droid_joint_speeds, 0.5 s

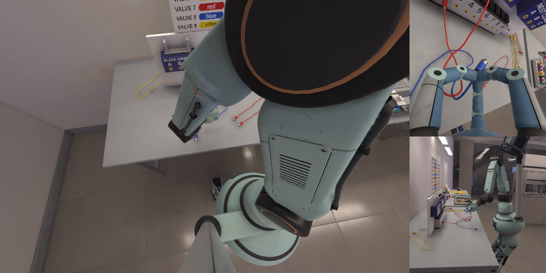R joints -45 18 138 -85 59 -134, 371 102 152, 63 -51 -58, -42 -86 30, 0, tips 0 -8 132, 5 2 132, -6 4 133. Torso joints 285. Base. Head -9 68. Camera 28 201 661, 37 -6 -93, -16 -99 0

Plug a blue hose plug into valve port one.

[0.21, 0.34, -0.04, -1.06, -0.04, -0.08, 1.00, 0.000, 0.001, -0.002, 0.000, 0.000, 0.000, 0.000, -0.002, -0.002, 0.000, 0.000, 0.000, 0.000, 0.00, 0.00]
